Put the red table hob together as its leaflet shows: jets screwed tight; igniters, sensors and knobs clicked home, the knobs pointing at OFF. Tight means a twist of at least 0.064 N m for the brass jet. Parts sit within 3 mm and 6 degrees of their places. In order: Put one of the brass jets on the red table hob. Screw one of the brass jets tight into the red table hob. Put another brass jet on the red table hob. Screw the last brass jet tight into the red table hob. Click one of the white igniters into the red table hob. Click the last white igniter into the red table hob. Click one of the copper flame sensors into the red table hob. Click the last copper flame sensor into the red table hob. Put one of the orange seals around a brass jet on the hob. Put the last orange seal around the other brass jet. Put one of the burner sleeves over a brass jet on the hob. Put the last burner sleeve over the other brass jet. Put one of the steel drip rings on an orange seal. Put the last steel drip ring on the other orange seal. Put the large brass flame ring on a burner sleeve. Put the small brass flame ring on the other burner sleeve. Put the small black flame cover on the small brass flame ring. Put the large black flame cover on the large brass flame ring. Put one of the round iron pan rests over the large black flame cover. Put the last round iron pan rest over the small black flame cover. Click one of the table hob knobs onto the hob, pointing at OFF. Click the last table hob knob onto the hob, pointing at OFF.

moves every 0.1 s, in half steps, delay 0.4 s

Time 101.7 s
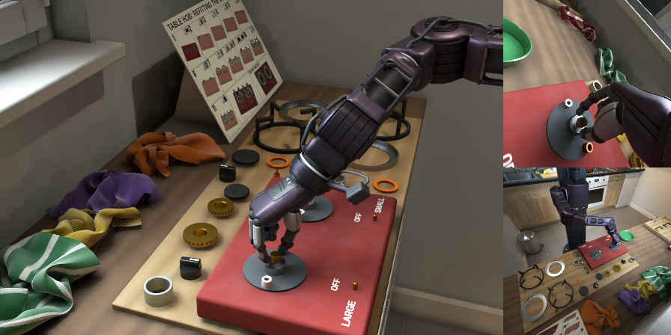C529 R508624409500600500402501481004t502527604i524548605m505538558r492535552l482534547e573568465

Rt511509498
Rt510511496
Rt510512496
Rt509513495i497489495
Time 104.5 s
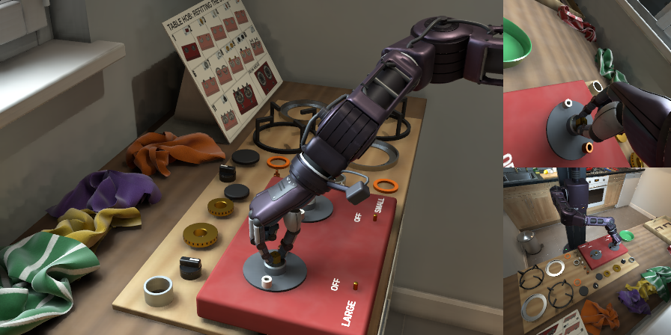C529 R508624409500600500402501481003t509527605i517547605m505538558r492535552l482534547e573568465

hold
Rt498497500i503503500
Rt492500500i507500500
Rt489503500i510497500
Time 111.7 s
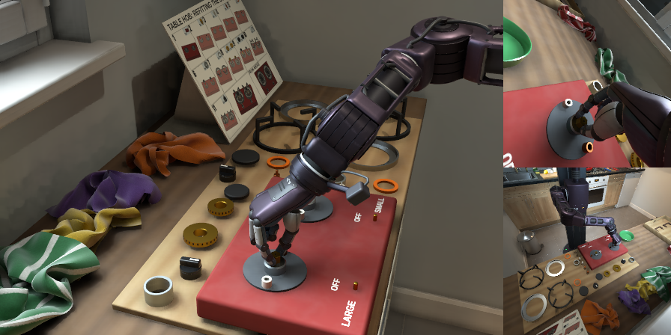C529 R508624409500600500402500481000t504529604i522544605m505538558r492535552l482534547e573568465

hold
Rt511513496i498488495
hold
hold
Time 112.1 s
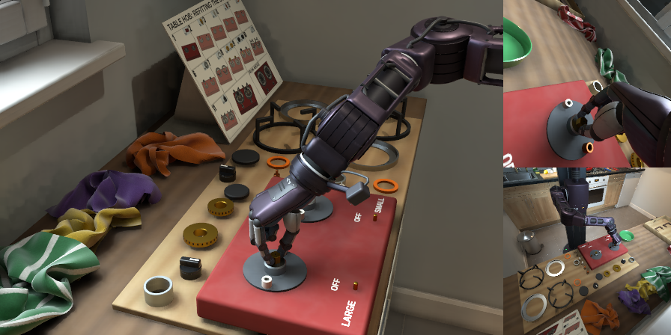C529 R508624409500600500402500481002t506528604i518546606m505538558r492535552l482534547e573568465

Rt508508497i500493497
Rt508500499i499501499
Rt508495500i499506500
hold
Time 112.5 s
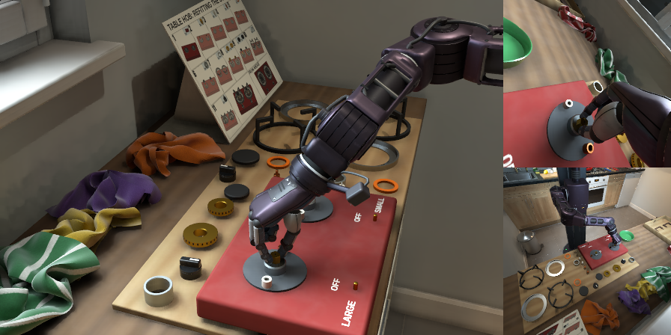C529 R508624409500600500402500481003t506527604i514546605m505538558r492535552l482534547e573568465

Rt503497500
Rt500499500
hold
hold
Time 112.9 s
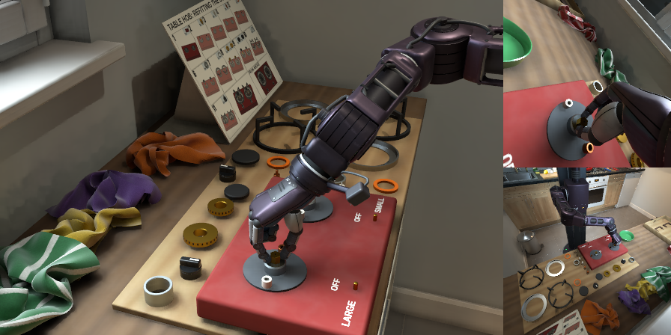C529 R508624409500600500402501481008t512524604i513550605m505538558r492535552l482534547e573568465

Rt499501500i499502500m500500501r500500501l500500501
Rt499502500i499503500m500498504r500500502
Rl500500501
R503500499500488500500t500499500i500503500r500500502l500500501
R503500499500468500500l500500501
R502498501499458502500
R500496500499458502500r500499501l501499502
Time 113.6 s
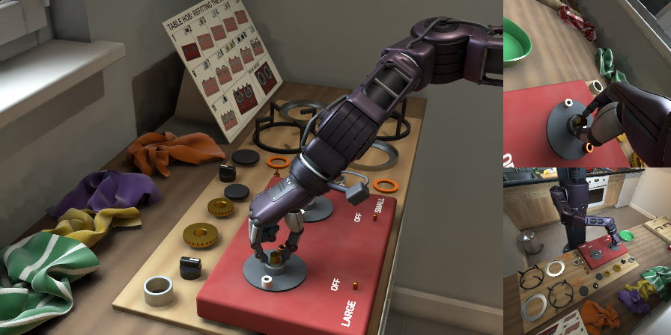C529 R508624409500600500402501481010t513523604i513554605m506537561r492535553l482534548e573568465

R500496500499470502500
R500496500l500499501
hold
hold
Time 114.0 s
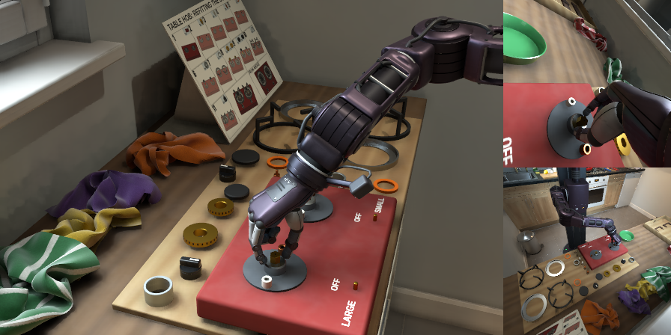C529 R508624409500600500408500462012t513522604i513556605m506536562r492535554l482534549e574568467

Rt500503500i500496500
Rl501500500
hold
Rt499503500i500496500
Ri501496500
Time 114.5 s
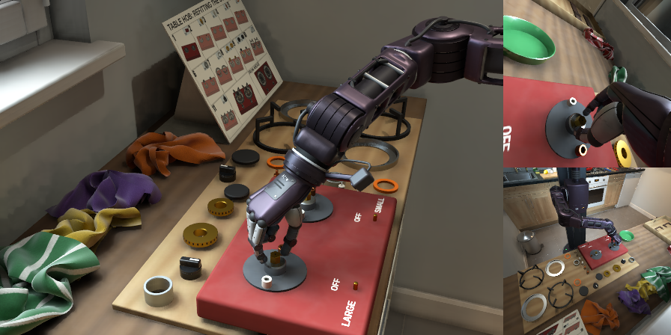C529 R508624409499600500412500453012t513522604i513556605m506536562r492534555l482533550e575569468

Rt500503500i501496500
Rt500498500i500496500
Rt500502500i500497499
Rt501509497i501490496m500500498r500500498l500500498
Rt502516495i503485493m500500497
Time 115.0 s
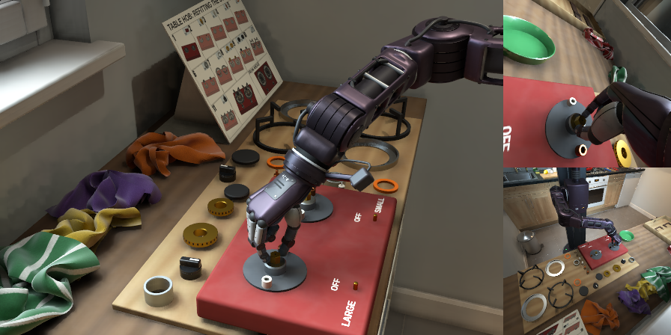C529 R508624409499600500412500453006t512525604i513551605m506536562r492534555l482533550e575569468

Rt502516494i503484493r500500497
Rt502516495m500500497l501500498
R503498499500506500500m500500497r500500498
R503498497500516500500r500500498l501500498e499490497
R503498497500526500500m500500497r500500498l500500498
R503498497500530500500
R503498499500532500500m500500498r500500498l500500498
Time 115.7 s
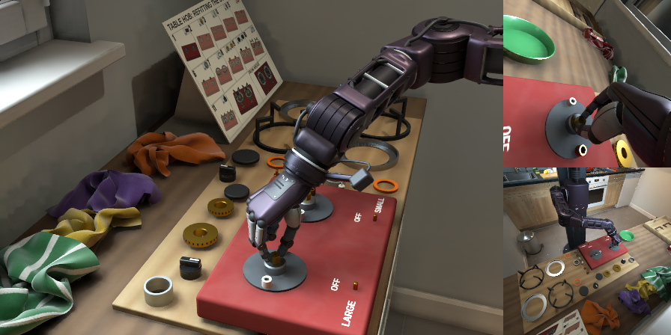C529 R508624409499600500412500453003t513527604i514548605m506537559r492534552l482533548e575569468

R503498499500532500500m500500498r500500498
R501498498500530500500
R503500499500530500500
R503498499500530500500t506516495m500501499r499501499l500501499
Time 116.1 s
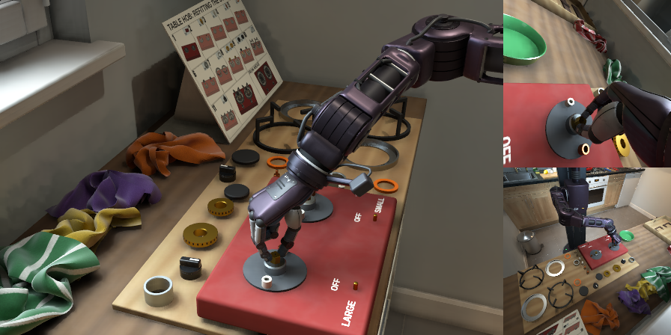C529 R508624409500600500406500467002t511527604i514548605m506537556r492534550l483533546e574567467

R503498499501532498500e491494482
R503498499501532498500
R503498499502530501500t509515495i502485494r500501499l500501499
R503498499502526501500
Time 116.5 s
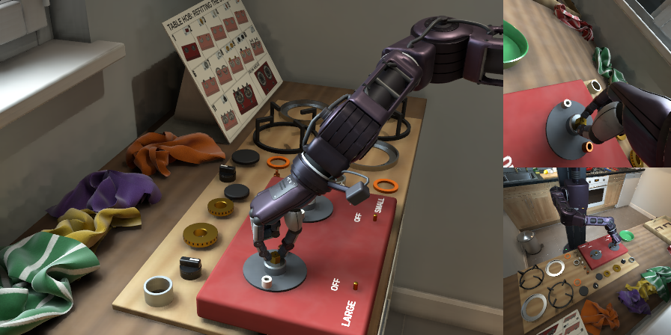C529 R508624409500600500401500487002t509528604i514548605m506537554r492534549l483533544e573568465

R503500499500520500500
R503500499500514500500t510515494r500501499l500501500e499524496
R504500499500510500500
R502498501500498500500t511516494i502486494e499492502
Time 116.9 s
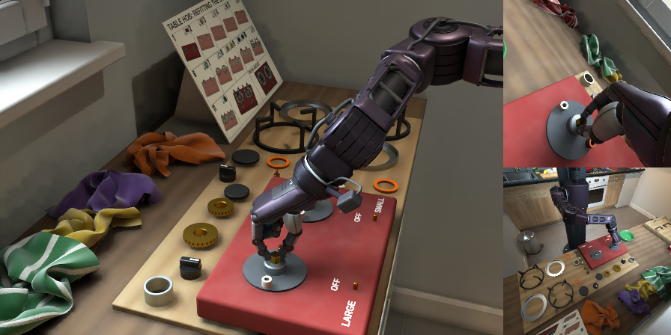C529 R508624409500600500400500508002t508528604i514548605m506538553r491535548l482534543e572567462

hold
hold
hold
Rt511516494
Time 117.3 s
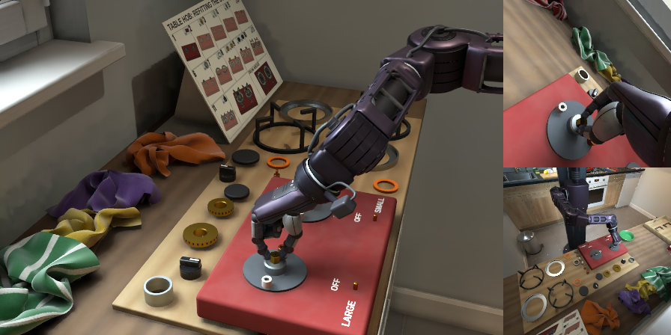C529 R508624409500600500402500519002t508528603i514548605m506538553r492536547l482535543e571570460

R503498499t508512497i501490497
Rt502503499i500497499
R503498497t500499500i500501500
Rt500497500i500503500
Rt501495500i500506500
Rt503492501i500509500m500501503r500500501l500500502
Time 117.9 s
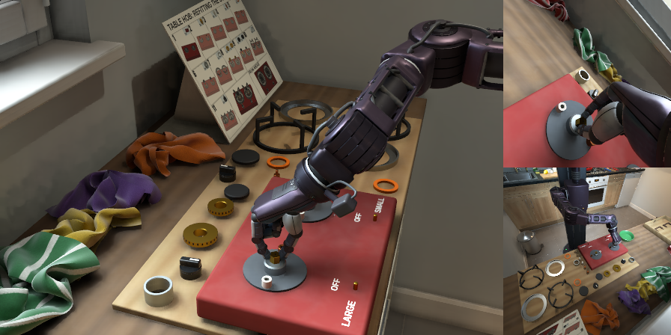C529 R508624409500600500401500516003t509527603i513549605m506538553r492536547l482535543e571568461

Rt503495501i499508500m500499506r500498505l500498504
Ri500504500m500500505r500499504l501497504
Rt502500500i500501500m499500505r500499506l501498504
Rm499499504l500500502
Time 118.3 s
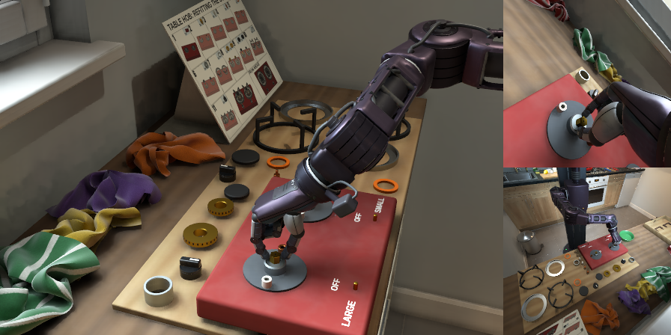C529 R508624409500600500401500516009t509523603i513553605m506538553r492536547l482535543e571568460

R501498498r500499504l500500502
R501488498m500499502r500500502
R501478498l500500501
R501470498l500500501
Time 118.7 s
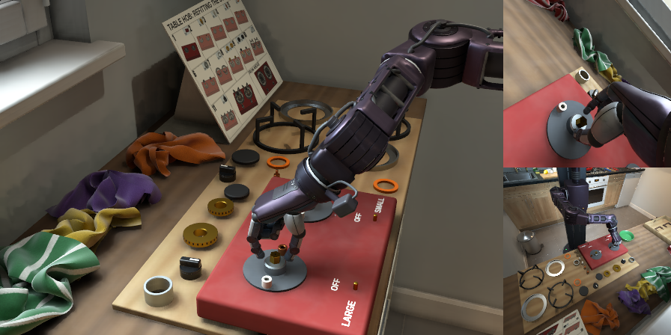C529 R508624409500600500401500516016t512520604i513559605m505538559r492534552l482533548e571568460

R501472498e501508504
R501482498
hold
hold
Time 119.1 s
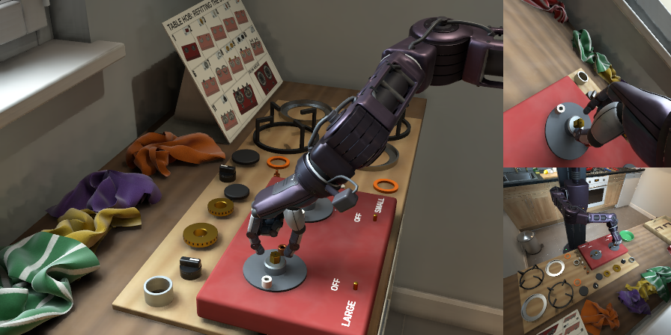C529 R508621409500600500401500516015t512520604i513559605m505536562r492534555l482533549e571567460

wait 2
Rt500496501i500505501m500500505
Rt500486502i501512502m499503519
Rt500476501i504523501m499522537
Rt500475498i504524498m499549537
Rt500482497i504516497m501550523
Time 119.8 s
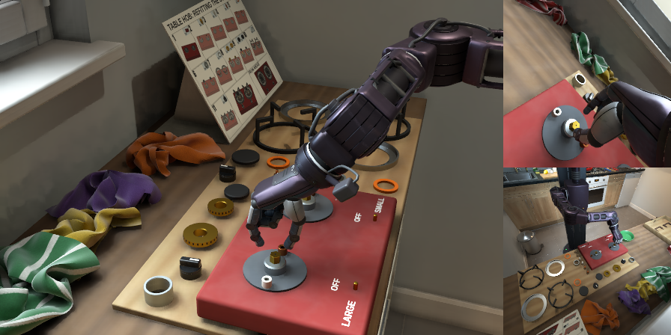C529 R508618409500600500401500516015t512520604i513559605m505536562r492534555l482533550e571567461

Ri504508498m501529507
Rm501513500
hold
hold
